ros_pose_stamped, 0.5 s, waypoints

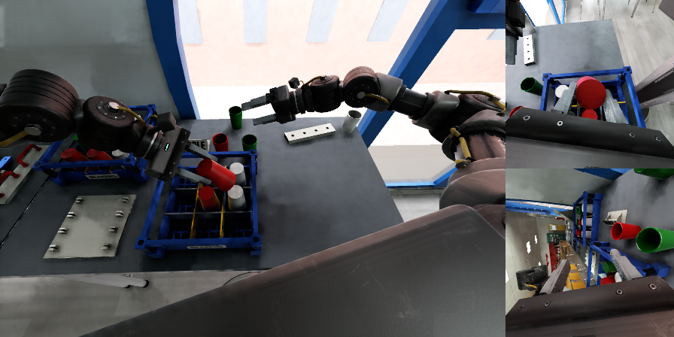R 563 -155 1081, 34 87 -37, 17 -44 -88, 76. L 401 3 1080, -21 -71 -67, -86 46 -22, 48. Base. Head -17 54. Camera 120 -21 1451, 56 -17 -81, -29 -96 0
right_pose: {position: {x: 0.5628, y: -0.1548, z: 1.0810}, orientation: {x: -0.827, y: 0.018, z: -0.193, w: 0.527}}
right_gripper: {position: 0.0758}
left_pose: {position: {x: 0.4007, y: 0.0026, z: 1.0805}, orientation: {x: 0.430, y: -0.806, z: 0.288, w: 0.287}}
left_gripper: {position: 0.0475}
base: {forward: 0.0000, left: 0.0000, turn_left: 0.000}
head: {pan: -0.299, tilt: 0.949}

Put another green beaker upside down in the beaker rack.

right_pose: {position: {x: 0.6591, y: -0.1633, z: 1.0592}, orientation: {x: -0.922, y: -0.079, z: -0.313, w: 0.214}}
left_pose: {position: {x: 0.3424, y: 0.0487, z: 1.0431}, orientation: {x: 0.269, y: -0.944, z: 0.065, w: 0.180}}
left_gripper: {position: 0.0375}
